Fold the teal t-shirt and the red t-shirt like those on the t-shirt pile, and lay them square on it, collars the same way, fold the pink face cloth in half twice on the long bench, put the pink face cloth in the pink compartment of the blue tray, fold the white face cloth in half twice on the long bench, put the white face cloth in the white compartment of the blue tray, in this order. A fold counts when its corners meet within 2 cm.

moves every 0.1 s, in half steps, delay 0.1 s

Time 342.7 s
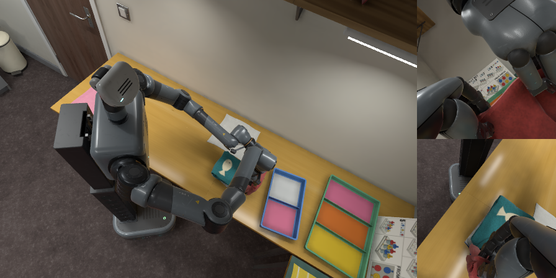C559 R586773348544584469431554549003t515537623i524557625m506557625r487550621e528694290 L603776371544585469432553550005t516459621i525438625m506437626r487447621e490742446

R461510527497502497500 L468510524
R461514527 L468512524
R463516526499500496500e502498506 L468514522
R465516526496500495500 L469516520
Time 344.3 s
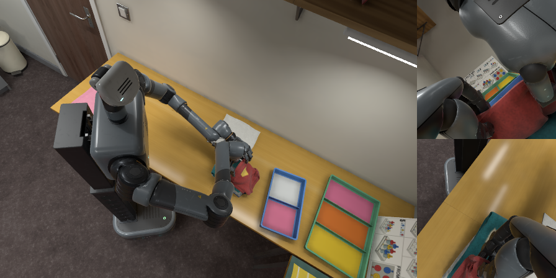C559 R563789364550579464437562546003t515537623i524556625m506557625r487550620e529701296 L582790386543585469432553551005t516459621i525438625m506437626r487447621e469750459

R483522513499500498500 L481520513
R481522513499500498500 L481520513
R481520511 L483518511
R482518509499500498500 L484514510
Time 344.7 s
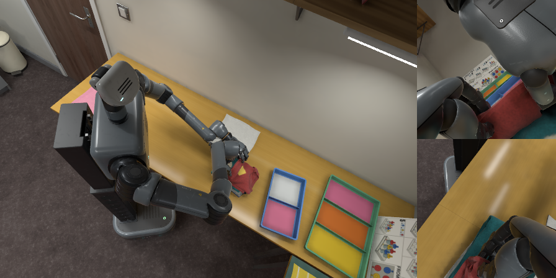C559 R559794367551577462438563546003t515537623i524556625m506557625r487550620e529704299 L578795389543585469432553551005t516459621i525438625m506437626r487447621e465751460

R486514507 L489512510
R489510506 L493508509
hold
R498502501 L498502501
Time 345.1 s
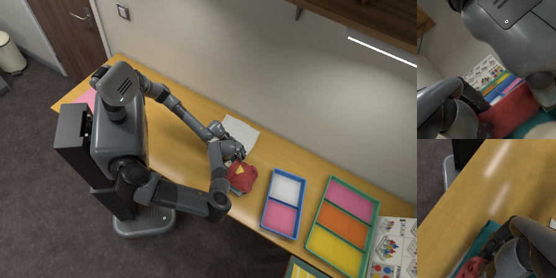C559 R556797368552577462438564545003t515537623i524556625m506557625r487550620e529706300 L576797391543585469432553551005t516459621i525438625m506437626r487447621e463751461

hold
hold
R498502501 L497502503
R496504501 L495504504
R494504502 L493504505
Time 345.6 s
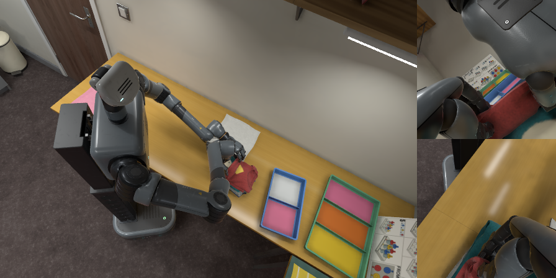C559 R556797369552577462438564545003t515537623i524556625m506557625r487550620e529707301 L575798391543585469432553551005t516459621i525438625m506437626r487447621e462751461

R492502503t507538481i498478490 L493502505t505473487i498523491m500515493
R491500503t505530487i499483493m500491496r500499499 L493500505t504480491i498519493m500513494
R491500505501500502500t503513496i499494498m500497498r500505500 L491498503501500502500t503484494i499517494m500512495
R491498505504500505500t501495500i501506500m500506500r499514501 L491498505t502490496i499513495m500508496r500497500
